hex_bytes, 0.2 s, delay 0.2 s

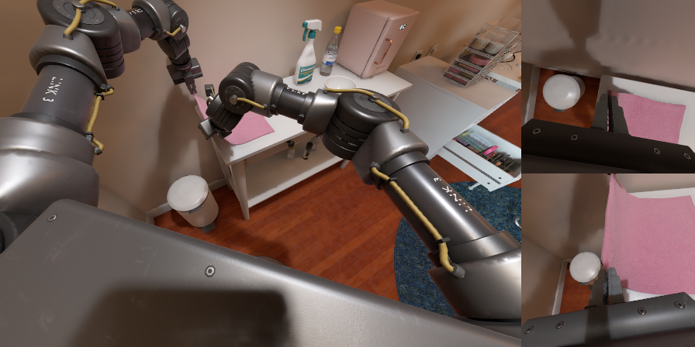R -162 424 463, -38 76 53, 77 -6 64, 4. L -288 420 702, -9 95 30, 89 -6 46, 4. Camera 1322, 0 83 55, 100 0 0

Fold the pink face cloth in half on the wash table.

8047F87F58018007FFFCB8007FB8008008007FFF82
